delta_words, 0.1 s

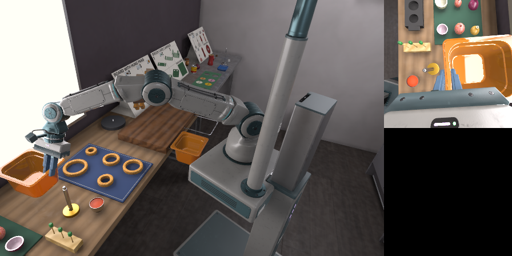R -471 660 664, -18 92 -35, -94 -6 32, 14. Base. Camera 833, 4 55 83, 100 -7 0

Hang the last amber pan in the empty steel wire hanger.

R right 4 up 2 away 4 cw 1 close 14
